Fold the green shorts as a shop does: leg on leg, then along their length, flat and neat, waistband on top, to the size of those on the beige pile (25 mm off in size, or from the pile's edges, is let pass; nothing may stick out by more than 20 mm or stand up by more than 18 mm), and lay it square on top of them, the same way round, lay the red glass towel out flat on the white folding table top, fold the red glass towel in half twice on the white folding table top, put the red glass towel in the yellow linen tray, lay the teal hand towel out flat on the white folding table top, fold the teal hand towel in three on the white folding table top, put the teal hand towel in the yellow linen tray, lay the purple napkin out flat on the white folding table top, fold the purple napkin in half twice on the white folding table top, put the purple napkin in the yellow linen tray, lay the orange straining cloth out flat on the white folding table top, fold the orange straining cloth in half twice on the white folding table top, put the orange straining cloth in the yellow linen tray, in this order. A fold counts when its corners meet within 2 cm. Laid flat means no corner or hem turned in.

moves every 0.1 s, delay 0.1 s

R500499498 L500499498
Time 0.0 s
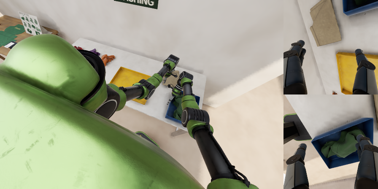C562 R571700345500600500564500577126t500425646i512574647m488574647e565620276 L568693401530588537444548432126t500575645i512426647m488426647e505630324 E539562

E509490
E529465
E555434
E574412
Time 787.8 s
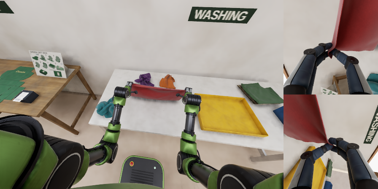C552 R594654379533526591509403524000t500498640i512503644m488504644e560656255 L477654396519526595494597475000t500504645i512496647m488497647e451656271 E508552

R496520474496500501500 L496520474496500500500
R496520474496500502500 L496520474496500500500
R497520474496500501500t500520488 L496521474495500501500
R497520474496500501500 L496521474495500501500
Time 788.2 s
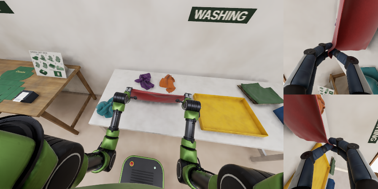C552 R593662370533531589511405529000t500498640i512503645m488504644e558658247 L476661387519530593494595470000t500504645i512496647m488497647e449658262 E508552

R497520475496500501500 L497521473496500501500
R497521475496500502500 L497520473496500501500
R497521475496500502500 L497520474496500501500
R497520474496500502500 L496521475495500501500
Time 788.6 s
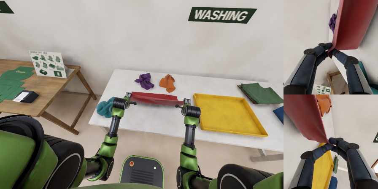C552 R591669361532535588512406533000t500498641i512503645m488504644e557658239 L475668378518536592493593465000t500504645i512496647m488497647e447658254 E508552

R496520474495500501500 L496521475495500501500
R496521474495500501500 L496521475495500501500
R496521475495500501500 L496520474495500501500
R497521474496501502500 L496520475495501501500
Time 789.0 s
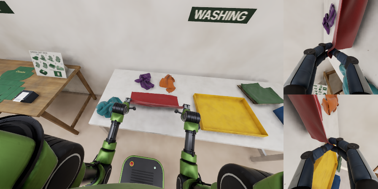C552 R590677353531541586514409539000t500498641i512503645m488504644e555658231 L473676370517541589492591460000t500504645i512496647m488497647e445658246 E508552

R497521474496501502500 L495521475495501501500
R497521474495500502500 L496521475495500501500
R497521475495500502500 L496521475495500501500
R497521475495500502500 L497521474495500501500
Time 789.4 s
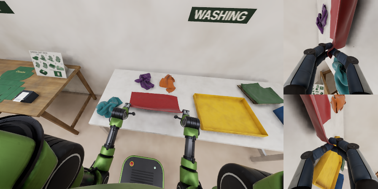C552 R589685344530546583516411543000t500498641i512503645m488504644e553658224 L472684361517547587490588454000t500503645i512496647m488497647e444658239 E508552

R497521475495500502500 L497521475495500501500
R497521475495500501500 L497520475495500501500
R497520475495500501500 L496521474495500501500
R496520474495500502500 L496521474495500501500
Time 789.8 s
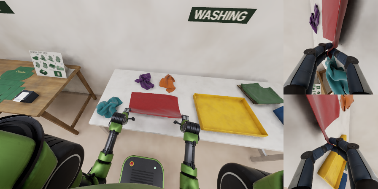C552 R588692335529552580518414548000t500498641i512503645m488505644e551657217 L471691353517552584489585449000t500503645i512496647m488497647e442657233 E508552

R496520474494500502500 L497521474494500501500
R496520474494500502500 L497520474494500501500
R497519476494500502500 L497519475494500501500
R497516479495500502500 L497517479495500501500
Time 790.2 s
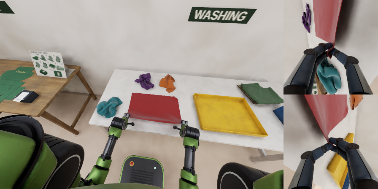C552 R586700327528558577520418554000t500498641i512503645m488505644e548655212 L470699344516558580488582443000t500503645i512496647m488497647e440655227 E508552

R498513484 L497513484496500501500
R499508490498500501500 L498508490
hold
hold
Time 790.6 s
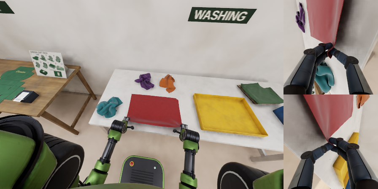C552 R586704322527561575521421557000t500498641i512503645m488505644e547654208 L469704339515561577488579440000t500503645i512496647m488497647e438654223 E508552

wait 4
R500500500 L500499500
hold
L500500500
L500500500
hold
hold
R499501498499500500500 L499501498499500500500
R499503495498500500500 L499504496498500500500
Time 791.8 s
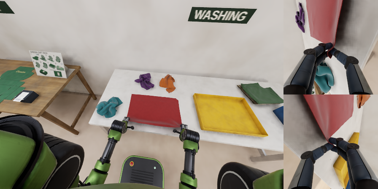C552 R586704322527561574521421557000t500498641i512504645m488505644e547654209 L469704339515561577488579440000t500503645i512496647m488497647e438654223 E508552

R499506492497501501500 L498507493497500500500
R498509490497501501500 L498509490497500501500
R498510489497500501500 L498510488497500501500
R498509489496500501500 L498510488496500501500
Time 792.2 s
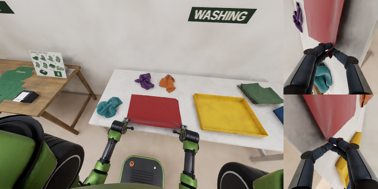C552 R585706320527563572522423559000t500498641i512504645m488505644e547654208 L468706337515564576488577438000t500503645i512496647m488497647e438654223 E508552

R498507491 L498508490
R499506494497500501500 L499506493497500500500
R499504496 L499504496
hold
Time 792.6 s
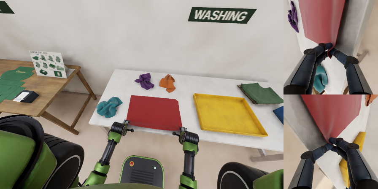C552 R584709316526566570523425562000t500498641i512504645m488504644e546654207 L468709334515567573487575435000t500503645i512496647m488497647e438653221 E508552

hold
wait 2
R500497501 L500498500t500471479m500526484
R501495502t500513493i500488493m500488494 L500497502t500478486i500519490m500520489
R501493503t500497501i500502499m500501500 L501494504t500498496i500501496m500501496
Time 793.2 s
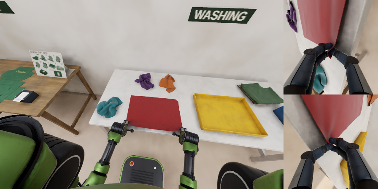C552 R584710316526567570523426563000t500498641i512504645m488504644e546654207 L468709333515567573487574434000t500503645i512496647m488497647e438653221 E508552

R502492504t500489504i500509501m500508502 L501493505t500504500i500498499m500497499
R502491504t500478505i500519502m500519503 L501492506t500514501i500488500m500487499
R502490504t500484505i500511501m500512503 L501492506t500510502i500493501m500493500
R501492504t500485502i500513501m500514501 L501493506t500516501i500486500m500486500
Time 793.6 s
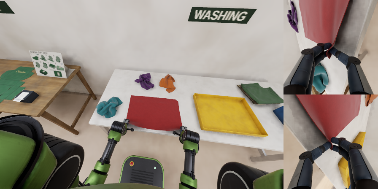C552 R585707317526567570523426563006t500489644i512511646m488511645e546654208 L468707335515567573487574434000t500507644i512493646m488492646e438654223 E508552

R500494503i500508500 L501495504t500514500i500486500m500486500
R500496502 L500497502t500511500
Lm500493500
Ri500501500
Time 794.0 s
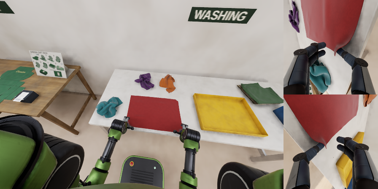C552 R585705319526567569523426563033t500474646i512524647m488524647e547655209 L468706336515567573487574434030t500525645i512478646m488477646e439654224 E508552

Li500499500
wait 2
R502499498500502500500 L499500497
R504499496501503500500 L497500493
R507499493501505500500 L494500489
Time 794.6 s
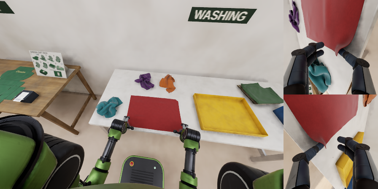C552 R585705319526567569524426563034t500474646i512525647m488525647e547655209 L468705336515567573487574434034t500526645i512475646m488475646e439654224 E508552

R509500491501506500500 L491500486
R512500491500507500500 L490500485
R513500491500508500500 L489500485
R514499491500509500500 L488499486
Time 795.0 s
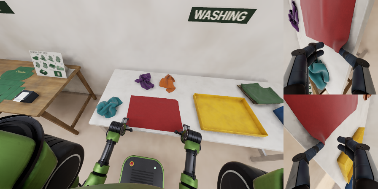C552 R589704316531566568528425560034t500474646i512525647m488525647e545654208 L466706332515567573487574434034t500526645i512475646m488475646e439653220 E508552

R514498492500509500500 L488497487
R513495494500508500500 L489494490
R511491497500506500500 L490490493
R508487500500504500500 L493486497
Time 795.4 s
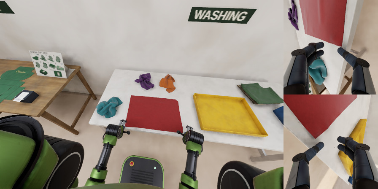C552 R594704313537567565534425557034t500474646i512525647m488525647e544654208 L462705328515567573487574434034t500526645i512475646m488475646e440651214 E508552

R505484503 L496484499
R503483505 L498483500
R502483506 L499484500
R501485506 L499486500
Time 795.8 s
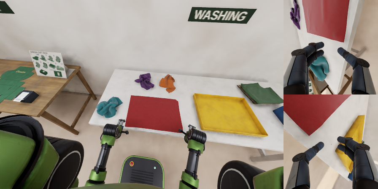C552 R596699314540567563536426556034t500474646i512525647m488525647e544655210 L460700327515567573487574434034t500526645i512475646m488475646e441650213 E508552

R501489504 L500489500
R500493502 L500493500
hold
hold
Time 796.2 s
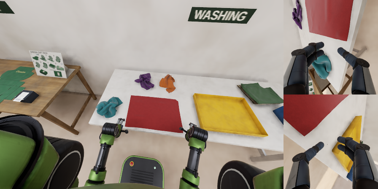C552 R596695316540567563536426556034t500474646i512525647m488525647e545655212 L460696327515567573487574434034t500526645i512475646m488475646e441650213 E508552

R500500500
hold
B501500500
B509503500
B524507500
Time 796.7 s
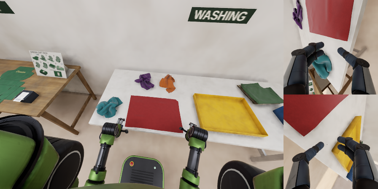C552 R596694316540567563536425556034t500474646i512525647m488525647e546655212 L460695328515567573487574434034t500526645i512475646m488475646e441650213 E508552

B537511499
B541512499
B534510499
B520506500
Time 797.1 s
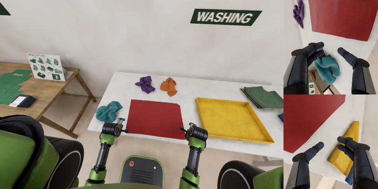C552 R597693320538567564535426557034t500474646i512525647m488525647e549654213 L461694329513567573488574434034t500526645i512475646m488475646e444649212 E508552

hold
hold
hold
hold
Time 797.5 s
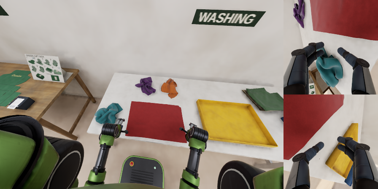C552 R595694315539566564536425556034t500474646i512525647m488525647e545655211 L458695325514567573488574434034t500526645i512475646m488475646e441650211 E508552

hold
hold
hold
hold
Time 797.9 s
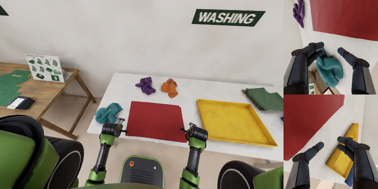C552 R595695317539567563536426557034t500474646i512525647m488525647e545655212 L458695327514567573488574434034t500526645i512475646m488475646e440650212 E508552

hold
hold
hold
hold
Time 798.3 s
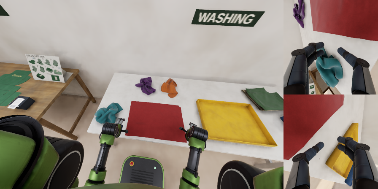C552 R595694319539567564535425556034t500474646i512525647m488525647e546655215 L458695329514567573488574434034t500526645i512475646m488475646e441650214 E508552

R502499506502500503500
R505498513505499506500t500501500m500499500
R508498522508498509500
R509499529510497512500
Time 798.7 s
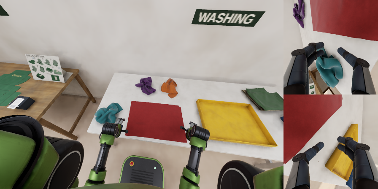C552 R596694322536566566538425554034t500474646i512525647m488525647e546655216 L458695328514567573488574434034t500526645i512475646m488475646e441650214 E508552

R509500533511497514500
R509500533512497516500t500501500i500499500
R508500532510497516500
R507500530508497517500
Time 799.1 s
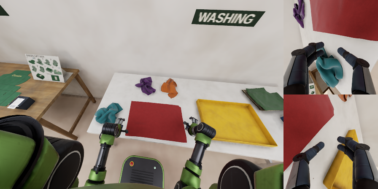C552 R598694333522562576549426546033t500475646i512525647m488524646e548657226 L458695328514567573488574434034t500526645i512475646m488475646e441650214 E508552

R506501529505496518500i500499500
R505503528504496519500i500499500m500499500
R504504527503496519500
R503505526502496519500
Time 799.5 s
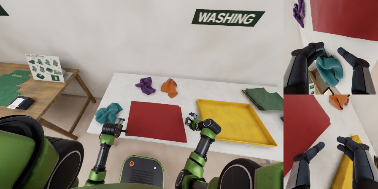C552 R600695344505560580563436544031t500475646i512524647m488524646e555658237 L458695328514567573488574434034t500526645i512475646m488475646e441650214 E508552

R503505525501496519500
R503505525501496519500
R502506524499496519500
R502507523497497519500
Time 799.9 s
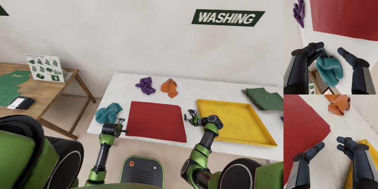C552 R601697353488558581574451546031t500475646i512524647m488523646e564657248 L458695328514567573488574434034t500526645i512475646m488475646e441650214 E508552

R502507522495497518500
R501508522493497518500
R501509522492497518500
R500510520491498517500
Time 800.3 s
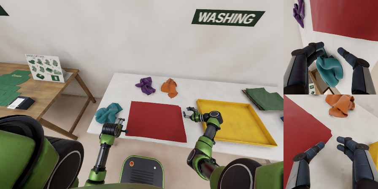C552 R601700361472558576581472552031t500475646i512523647m488523646e574653260 L458695328514567573488574434034t500526645i512475646m488475646e441650214 E508552

R500509516493498514500
R499507512494498511500
hold
hold
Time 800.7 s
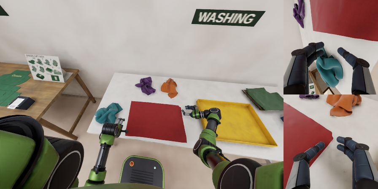C552 R601704364460559570583490555031t500475646i512523647m488523646e584647270 L458695327514567573487574434034t500526645i512475646m488475646e440650212 E508552

hold
hold
R500499500
hold
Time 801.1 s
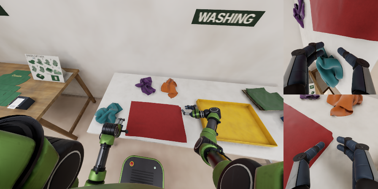C552 R600703367459559570583491556031t500475646i512523647m488523646e585645274 L458695328514567573488574434034t500526645i512475646m488475646e441650214 E508552

R498499501498501499500
R494498501495501498500
R488496502491502496500t500498500i500502500m500502500
R483496504487503495500
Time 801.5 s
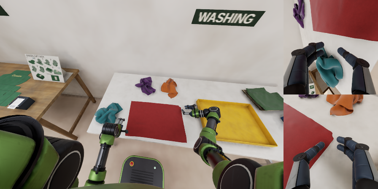C552 R600704365461562568583492555031t500475646i512523647m488523646e585646271 L458695327514567573487574434034t500526645i512475646m488475646e440650212 E508552

R481496506484504493500t500496500i500504500m500504500
R481497506483504492500
R482497506482505492500m500503500
R483498506482505491500
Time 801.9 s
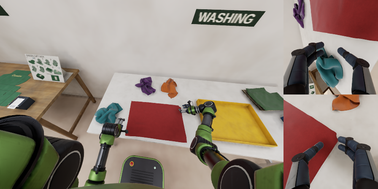C552 R594703369470577556585495552038t500472646i512527647m488527646e580646275 L458695328514567573488574434034t500526645i512475646m488475646e441650214 E508552

R484500505483504490500
R484503505483504490500
R485506505484504489500
R486509505484504489500
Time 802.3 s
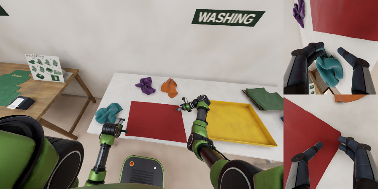C552 R589704369482590540588496548039t500471646i512527647m488528647e577646277 L458695327514567573487574434034t500526645i512475646m488475646e440650212 E508552

R488510504485504490500
R490509503488503492500
R494506502492502494500
R497503500
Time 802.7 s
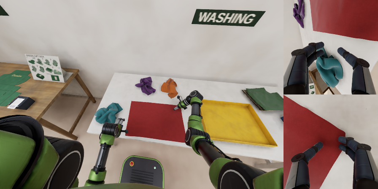C552 R586708370494597524589494545039t500471646i512527647m488528647e574642284 L458695327514567573488574434034t500526645i512475646m488475646e440650212 E508552

hold
hold
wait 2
R500500499499500500500
R500501499
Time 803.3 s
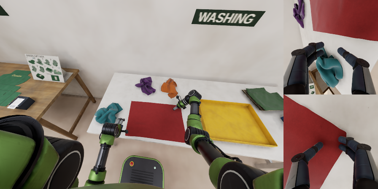C552 R585708370496597522589493545039t500471646i512527647m488528647e573642285 L458695327514567573488574434034t500526645i512475646m488475646e440650212 E508552

R500502500
R499503500
R499504500
R499505499
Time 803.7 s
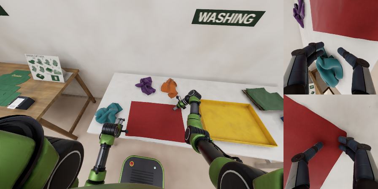C552 R585709370496598521589493545039t500471646i512527647m488528647e574641286 L458695327514567573488574434034t500526645i512475646m488475646e440650212 E508552

R500506499
R500505499
R500499499
Rt500499500
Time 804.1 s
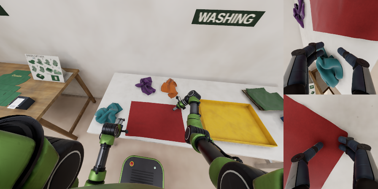C552 R584710373496598521589494546039t500472645i512527647m488528647e574641288 L458695328514567573488574434034t500526645i512475646m488475646e441650214 E508552

hold
hold
hold
hold
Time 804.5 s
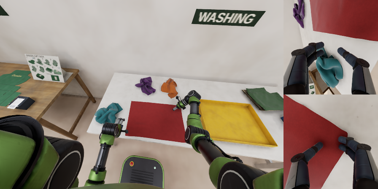C552 R585711370496598521589494545040t500471645i512527647m488528647e574641286 L458695327514567573487574434034t500526645i512475646m488475646e440650212 E508552

hold
R500500500
R500502500
R500503500
hold
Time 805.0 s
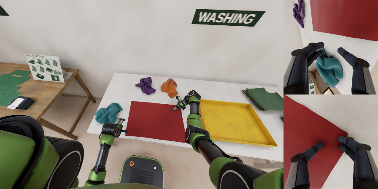C552 R585711370496598521589494545040t500471645i512527647m488528647e574641286 L458695327514567573488574434034t500526645i512475646m488475646e440650212 E508552

R500502500
Rt500502500i500498500m500498500
Rt500513496i500489497m500489497
Rt500524491i500481494m500481494
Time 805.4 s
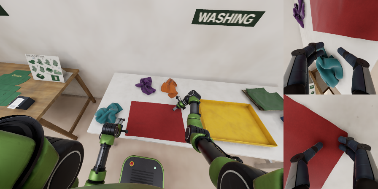C552 R585711373496598521589494546040t500471645i512527647m488528647e574640289 L458695328514567573488574434034t500526645i512475646m488475646e441650214 E508552

Rt500527489i500478493m500479493
R499501499t500517494i500486496m500486496
Rt500485507i500511504m500510504
R499501499i500516506m500515506
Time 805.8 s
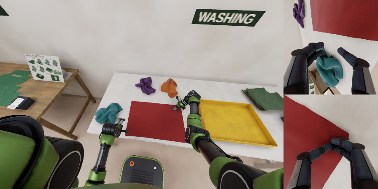C552 R585712370496598521589494545000t500496636i512507641m488508640e574641286 L458695327514567573487574434034t500526645i512475646m488475646e440650212 E508552

hold
Rm500510504
Rt500492503m500508503
Rt500497502i500498500m500503502
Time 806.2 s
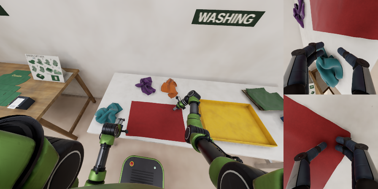C552 R585711373496598522589493545022t500481644i512523647m488519645e574640289 L458695328514567573488574434034t500526645i512475646m488475646e441650214 E508552

R500503499t500504499i500493498m500497500
Rt500511497i500488497m500492498
R500503499i500489497m500491498
R499502498t500514494i500488496m500488496
R499501498t500492503i500505502m500505503
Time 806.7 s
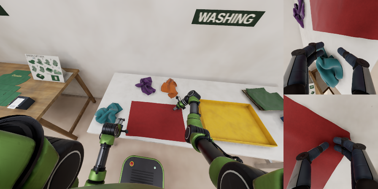C552 R585711373497598521589493545008t500489642i512513644m488513644e574640289 L458695328514567573488574434034t500526645i512475646m488475646e441650214 E508552

Rt500492504i500506503m500507503
R499501499t500494504i500504502m500505503
Rt500507498i500494498m500498500
Rt500519491i500483493m500487495
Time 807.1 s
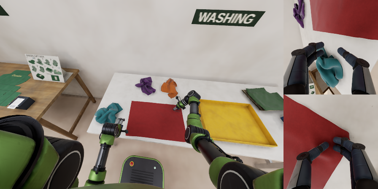C552 R585711373496598521589493545010t500487643i512515646m488513644e574640289 L458695328514567573488574434034t500526645i512475646m488475646e441650213 E508552

Rt500525485i500478490m500480491
Rt500519489i500483493m500484494
Rt500510495i500490496m500491497
Rt500486508i500508505m500509506
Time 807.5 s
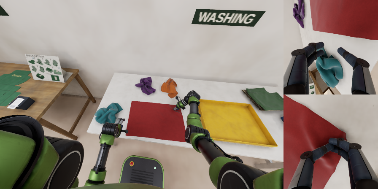C552 R585712371497598521589493545000t500500637i512503641m488504641e574640287 L458695327514567573487574434034t500526645i512475646m488475646e440650212 E508552

Rt500492506i500504503m500505504
R500502499t500503500i500495499m500496500
Rt500498503i500499502m500503504
Rt500499503m500503504
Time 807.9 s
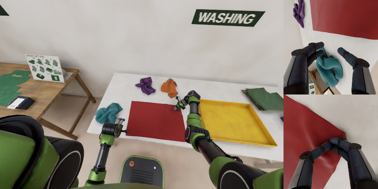C552 R585711373496598521589493545000t500494643i512506644m488505643e574640289 L458695328514567573488574434034t500526645i512475647m488475646e441650214 E508552

R499502499t500499503i500500502m500503504
Rt500501502i500497501m500502503
Rt500502501i500496500m500500502
Rt500503501i500495500m500500502
